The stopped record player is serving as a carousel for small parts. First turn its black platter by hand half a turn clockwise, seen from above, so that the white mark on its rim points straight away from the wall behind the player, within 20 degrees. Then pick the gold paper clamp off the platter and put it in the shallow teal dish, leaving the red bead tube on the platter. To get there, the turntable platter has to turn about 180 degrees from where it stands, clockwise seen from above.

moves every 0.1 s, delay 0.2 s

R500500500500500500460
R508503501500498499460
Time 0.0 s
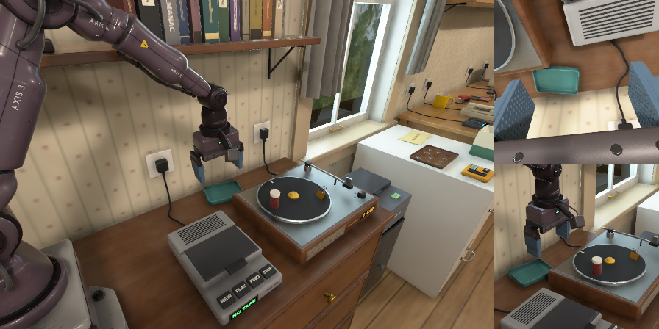C530 R484586387501600508418506443094e439496339

R520508503500496498460
R533513505500492497460
R543516507500487495460
R546517508499484494471
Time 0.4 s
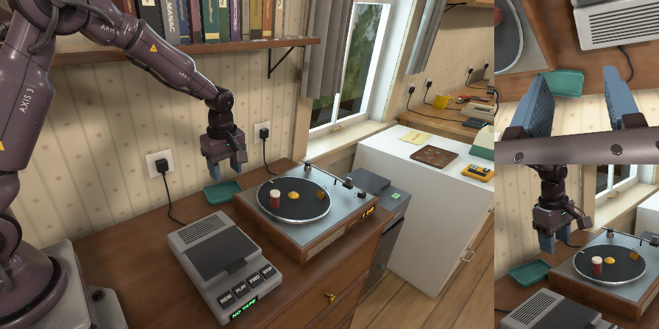C530 R490588388503600508420507440040e442497341

R545517507499483493500
R543516507500482492500
R542516507500482492500
R542516507500482493500
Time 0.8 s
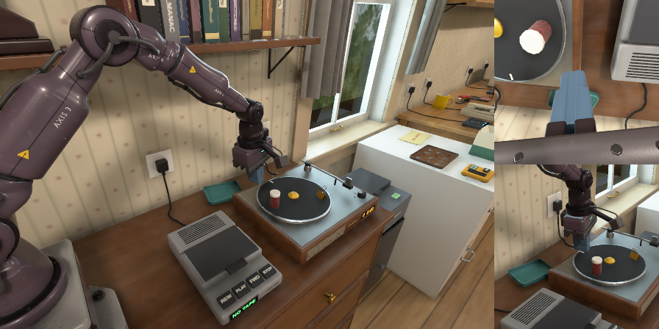C530 R509595391510599508438513423000e453507346

R543517507500482493500
R543520508500483493500
R544525508500483493500
R539529507500486494500
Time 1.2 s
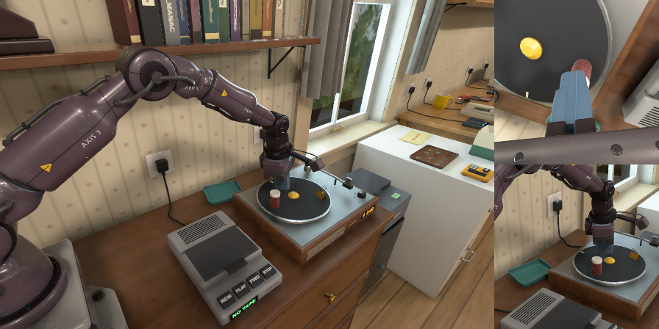C530 R528603394517598512462517409000e464519348

R530532505500491495500
R519529504501495497500
R511524502
R505518501
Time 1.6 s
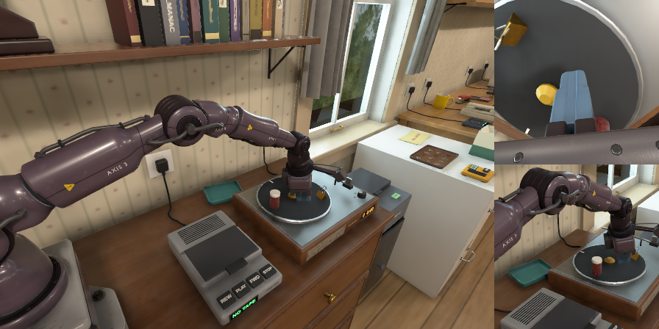C530 R542616397522597515480519404000e474538350

R501512501
R499508501
hold
hold
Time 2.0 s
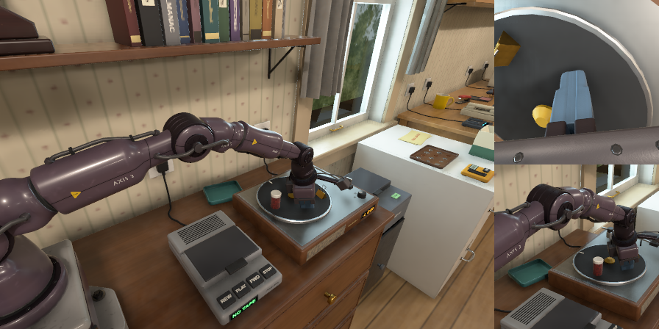C530 R545620397523596516481520404000e476546350

R492506500499499501500
R485504500
R478503504499498501500
R474503508499496501500
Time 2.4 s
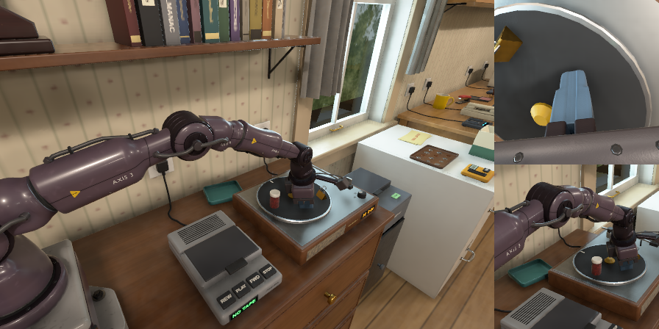C530 R543620397522596516481520404000e476545350

R473503516500495501500
R473504522500494501500
R478504529500494500500
R484503532501494499500
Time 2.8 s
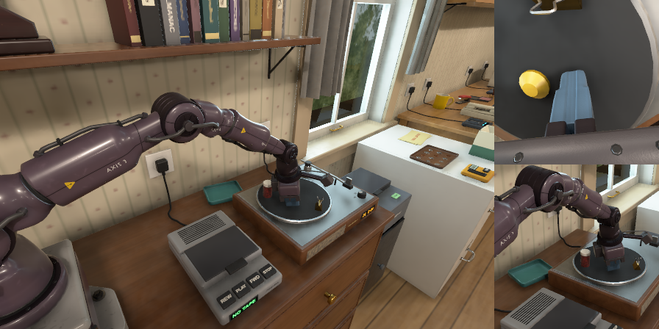C530 R533620401520597516487518403000e473538352

R493503533501494499500
R501503533501495499500
R508503531504497496500
R514502527507499493500
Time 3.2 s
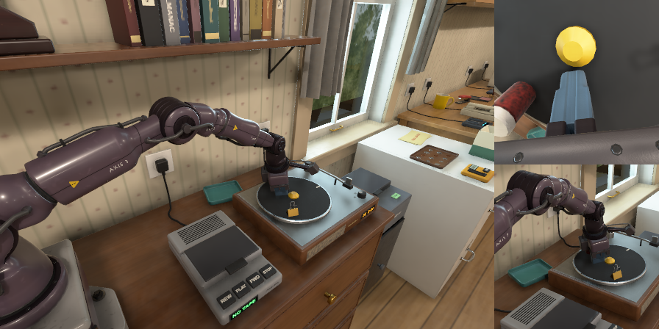C530 R528620415519597518496519402000e469541358

R518502521509500490500
R520501516510500489500
R517501510509500491500
R512502506507501493500
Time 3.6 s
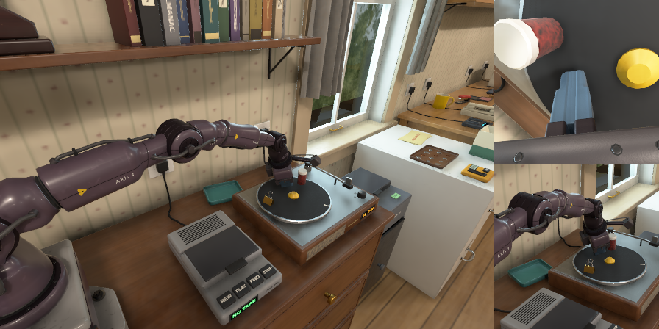C530 R535620425530591528500530405000e469552361

R506502503
hold
hold
hold
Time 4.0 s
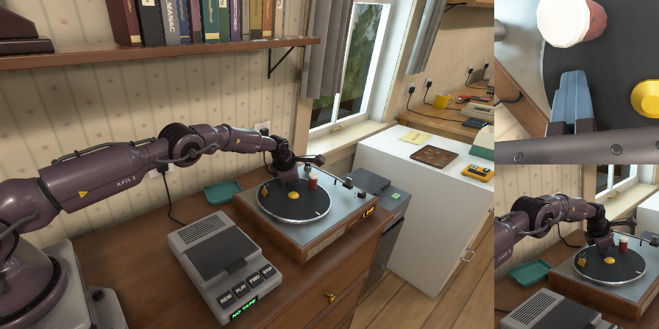C530 R540619427538586535502537407000e470554360

R499499502
R499494502500500500540
R496481500498498500540
R492469496495495499540
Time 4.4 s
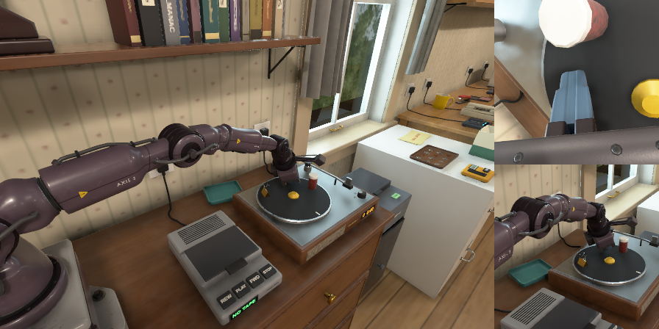C530 R540619427537586535502537407000e470554360

R483470491491492498520
R474480485488489498500
R470490483486488498500
R470496483486488498500
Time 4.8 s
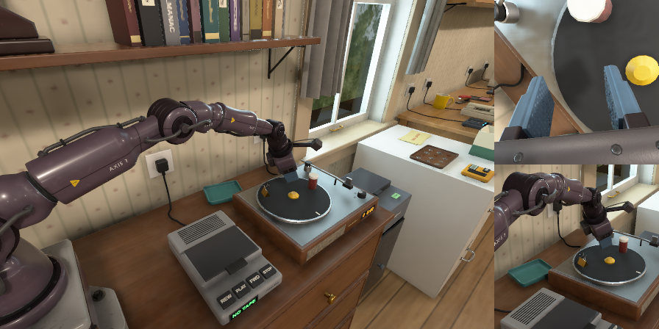C530 R535608424536588530511528405052e468542360

R469499482486488498500
R468501482487488498500e485475497
R471504485490491499500
R478505488494495500500
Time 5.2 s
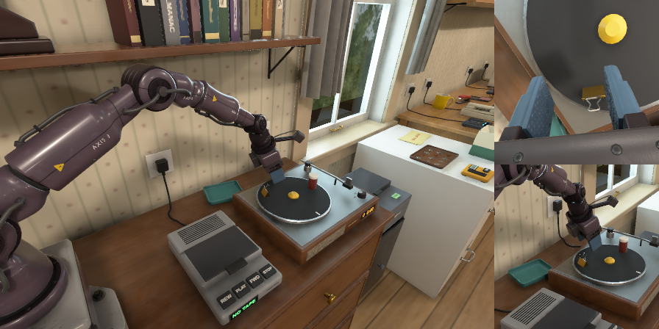C530 R521606417535592518529508405052e460527359

R488504493497498500500
R496502498
hold
hold
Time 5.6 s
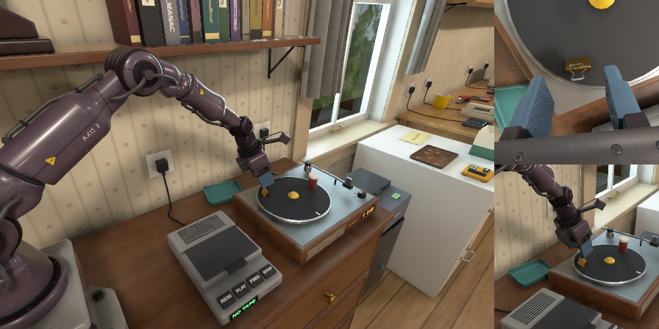C530 R514608412535593514536500407052e456521358

R505510502
R510520504500501500500
R511523504
R510520503500501500500
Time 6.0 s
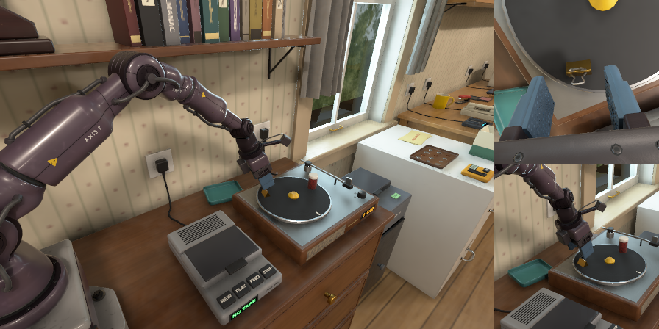C530 R515611413535593513535500406052e456522359

R508516503
R506511502
R503506501
hold
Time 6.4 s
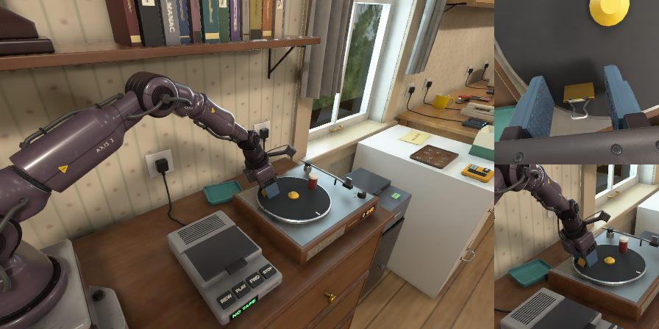C530 R519619414535593513534500406052e460531362

hold
R500499500500500500471
hold
hold
hold
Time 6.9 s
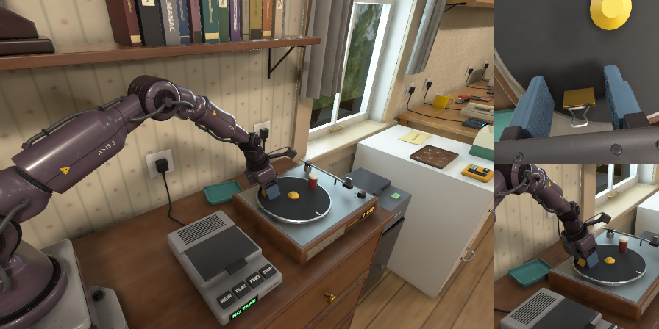C530 R520619415535593513534500406052e461532362

hold
hold
R499487501500500500493
R496475503500499500500
R484474511500493500500
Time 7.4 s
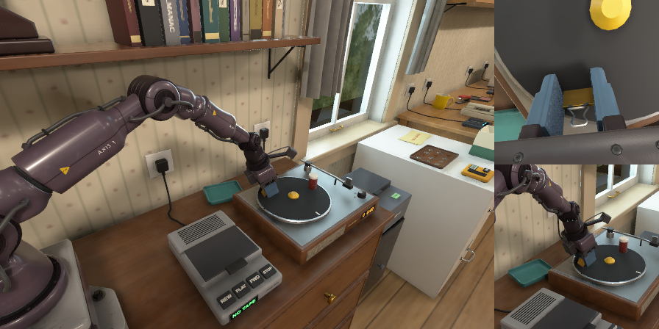C530 R519619414535593513534500406029e461532362

R471481518500486500500
R466490522500483500500
R467498521500482500500
R468502520500481500500
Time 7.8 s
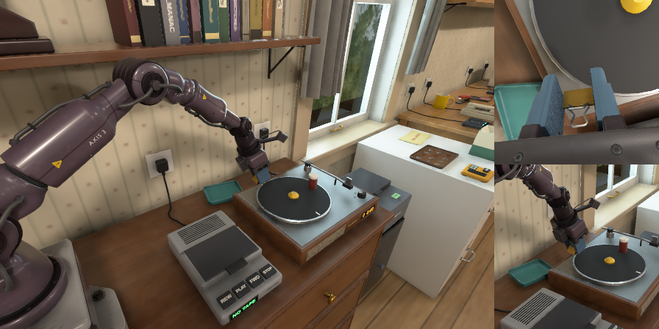C530 R511609420533593518547500412029e457525361

R470502519500481500500
R470503519500482501500
R469506520500482501500
R469514519500482500500
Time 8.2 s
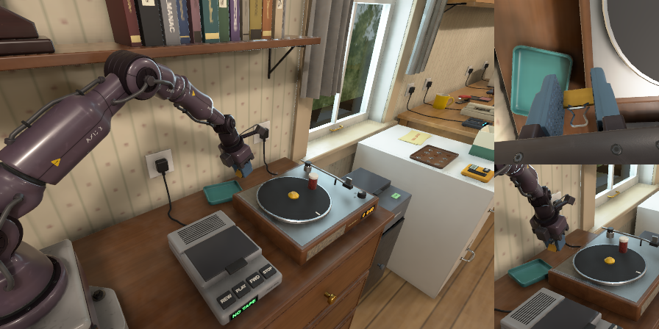C530 R497610429527593526569500428029e454523362

R470523518500482500500
R478531514500487500500
R487536508500492500500
R494533503
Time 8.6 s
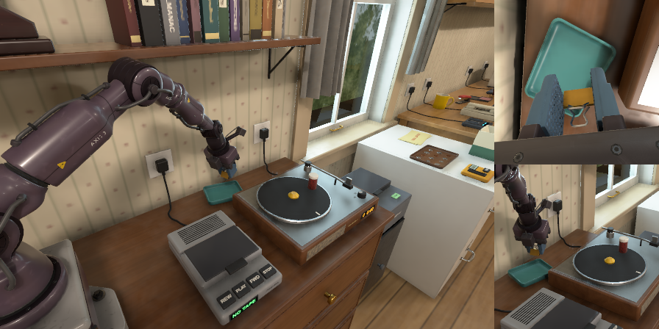C530 R484617437519593531586500449029e453526364

R498525501
R500513500
hold
hold
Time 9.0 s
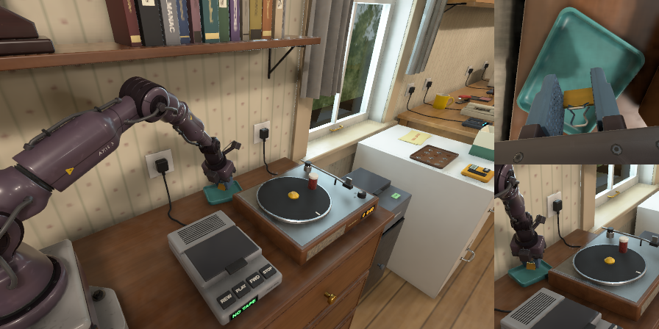C530 R482630438517593532588500453029e454535369

hold
R500506500
R500512500
R500513500
R500510500
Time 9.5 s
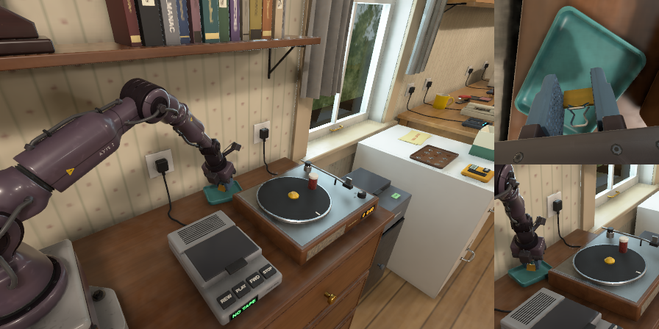C530 R482631438517593532588500453029e454536369

R500508500
R500506500
hold
hold
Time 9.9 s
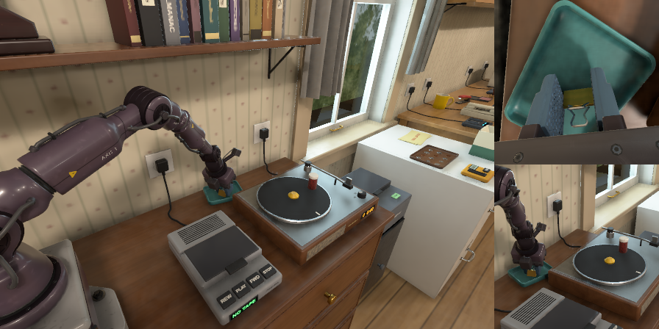C530 R482636438517593532588500453029e454540371

R500500500500499500515
hold
R500500500500500500500
hold
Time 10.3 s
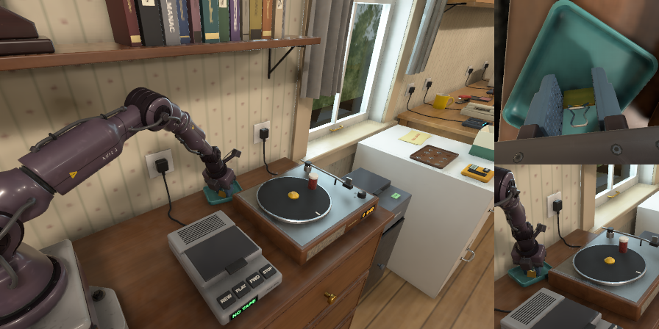C530 R482636438517593533588500453042e454540371

R499498500
R499487498
R499474497500500500526
R501464493
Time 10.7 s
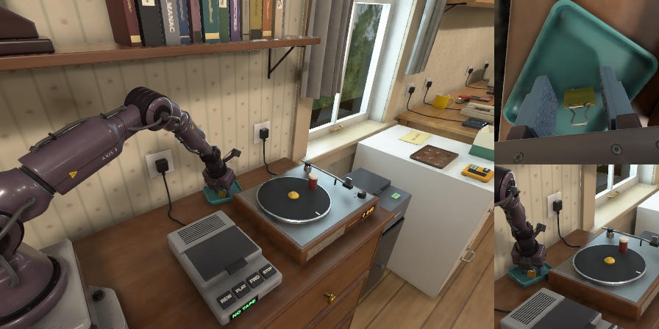C530 R482636438517593533588500453044e454540371

R503460489
R506463484
R508469482
R508476484
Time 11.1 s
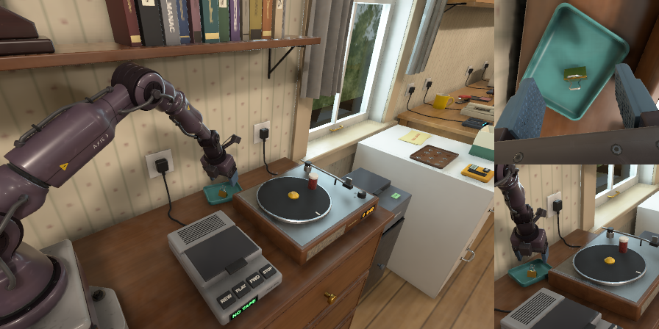C530 R483620434517593533588500453070e454528366

R506482488
R503491493
hold
hold
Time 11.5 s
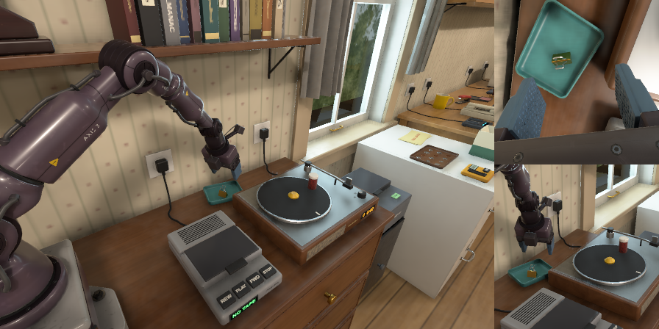C530 R486610428517593533588500453070e455519358

hold
hold
hold
hold
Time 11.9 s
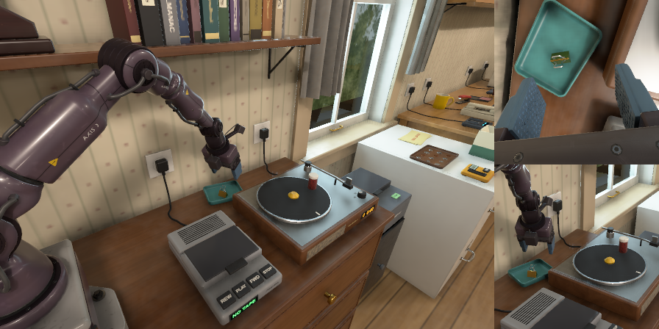C530 R486610428517593533588500453070e455518358

hold
hold
hold
hold
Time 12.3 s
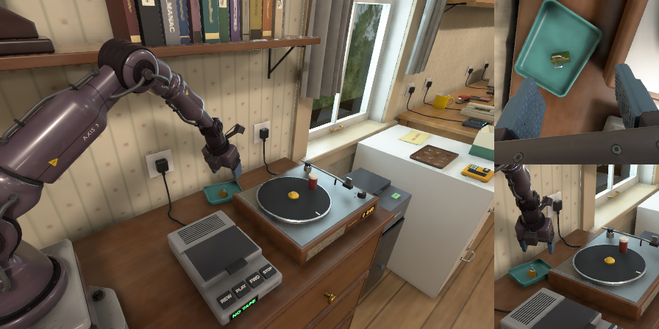C530 R486610428517593533588500453070e455518358

done
